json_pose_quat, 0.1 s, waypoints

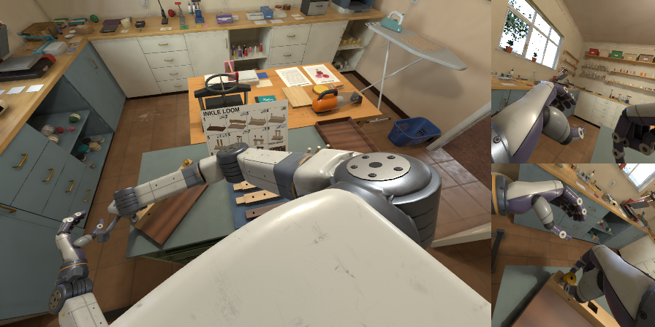R 528 188 967, 1 5 -100, 82 57 3, 11, tips 15 29 124, 15 65 125, 7 45 63, -10 43 56, -22 42 50. L 581 290 1006, 68 -67 -31, -70 -46 -55, 46, tips 15 -16 124, 20 -77 125, 4 -77 125, -13 -78 121, -28 -80 109. Base. Camera 107 -43 1611, 45 -34 -83, -61 -79 0
{"right": {"position": [0.528, 0.188, 0.967], "rotation": [0.009, -0.465, -0.885, -0.022], "gripper": 0.011, "thumb": [0.015, 0.029, 0.124], "index": [0.015, 0.065, 0.125], "middle": [0.007, 0.045, 0.063], "ring": [-0.010, 0.043, 0.056], "little": [-0.022, 0.042, 0.050]}, "left": {"position": [0.581, 0.290, 1.006], "rotation": [0.049, 0.621, -0.519, 0.586], "gripper": 0.046, "thumb": [0.015, -0.016, 0.124], "index": [0.020, -0.077, 0.125], "middle": [0.004, -0.077, 0.125], "ring": [-0.013, -0.078, 0.121], "little": [-0.028, -0.080, 0.109]}, "base": [0.000, 0.000, 0.000]}

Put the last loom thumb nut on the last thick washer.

{"right": {"position": [0.527, 0.190, 0.966], "gripper": 0.000, "thumb": [0.016, 0.039, 0.122], "index": [0.016, 0.055, 0.123], "little": [-0.021, 0.042, 0.050]}, "left": {"position": [0.581, 0.290, 1.007], "rotation": [0.052, 0.625, -0.518, 0.581], "index": [0.021, -0.078, 0.125], "middle": [0.004, -0.078, 0.125], "ring": [-0.013, -0.077, 0.121], "little": [-0.028, -0.080, 0.110]}}
